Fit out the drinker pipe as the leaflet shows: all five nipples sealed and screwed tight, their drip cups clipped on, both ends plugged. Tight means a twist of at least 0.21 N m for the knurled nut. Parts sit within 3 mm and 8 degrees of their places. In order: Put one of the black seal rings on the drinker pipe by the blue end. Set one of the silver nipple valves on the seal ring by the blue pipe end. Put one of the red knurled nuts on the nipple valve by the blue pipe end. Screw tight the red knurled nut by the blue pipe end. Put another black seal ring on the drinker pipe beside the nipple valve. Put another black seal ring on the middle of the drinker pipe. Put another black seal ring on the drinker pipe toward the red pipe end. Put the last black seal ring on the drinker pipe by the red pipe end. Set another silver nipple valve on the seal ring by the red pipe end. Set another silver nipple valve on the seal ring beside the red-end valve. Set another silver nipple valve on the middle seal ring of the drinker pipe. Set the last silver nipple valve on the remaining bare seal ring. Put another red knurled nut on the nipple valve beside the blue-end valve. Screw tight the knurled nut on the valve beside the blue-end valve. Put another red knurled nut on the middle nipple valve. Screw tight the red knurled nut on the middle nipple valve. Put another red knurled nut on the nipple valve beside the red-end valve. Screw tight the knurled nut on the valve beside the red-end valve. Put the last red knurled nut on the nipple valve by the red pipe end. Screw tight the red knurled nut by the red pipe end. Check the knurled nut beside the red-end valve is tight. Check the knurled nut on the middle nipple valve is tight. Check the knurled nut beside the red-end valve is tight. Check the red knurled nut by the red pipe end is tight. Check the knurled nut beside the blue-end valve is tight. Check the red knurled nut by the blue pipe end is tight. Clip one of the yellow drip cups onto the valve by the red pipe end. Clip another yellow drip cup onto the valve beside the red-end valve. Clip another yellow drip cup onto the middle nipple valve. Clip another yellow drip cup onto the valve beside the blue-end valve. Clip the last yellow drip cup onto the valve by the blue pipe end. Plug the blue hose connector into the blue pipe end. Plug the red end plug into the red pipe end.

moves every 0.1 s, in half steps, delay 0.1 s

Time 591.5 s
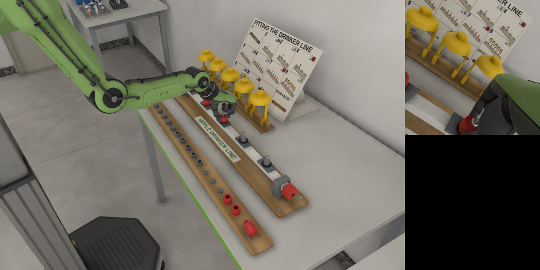C539 R512673483498600504589500545011t515529624i515565625m507545563r490543556e436607425

R501502497519528507500
R501502497519526507500
R501502497521526506500
R501502496521526506500
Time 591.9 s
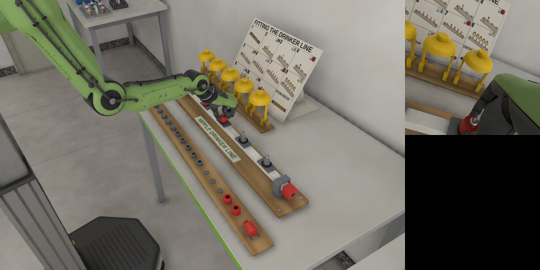C539 R512673483495598517596500527011t514528624i515564625m507545563r490543556e435607423

R501502496522526504500
R501502496524524503500t504521493
R499502496524524503500
R499502496524522503500
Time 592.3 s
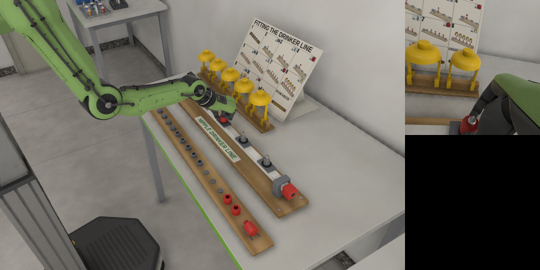C539 R512673482497594534600500510011t515528624i515564625m507545563r490543556e433608420

R499502498521518502500
R499500498518514499500
R500500500512508498500
hold
